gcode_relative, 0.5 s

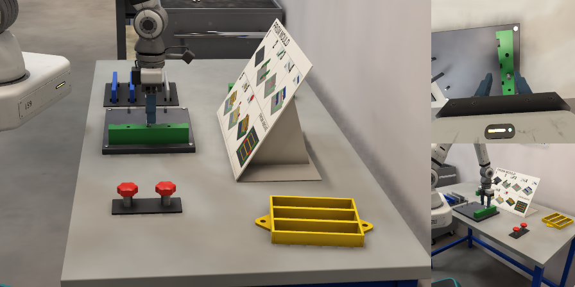R 431 69 83, -1 -1 -100, 39 -92 0, 48. Base. Camera 1029 -1423 693, -26 88 -39, 96 29 2

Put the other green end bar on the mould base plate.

G91 G1 X26.0 Y124.5 Z17.6 A0.1 B-0.2 C0.0 S50.9
